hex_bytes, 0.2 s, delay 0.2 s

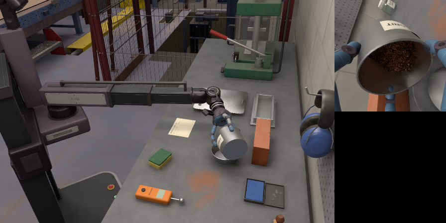R 207 793 982, 16 25 -95, -4 97 25, 102, tips 0 -56 147, 54 31 147, -51 30 147. Camera 926, -4 55 83, 100 7 0

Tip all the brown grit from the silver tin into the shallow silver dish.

7FF7BB7E784B7FF807629800800800800800800800800800
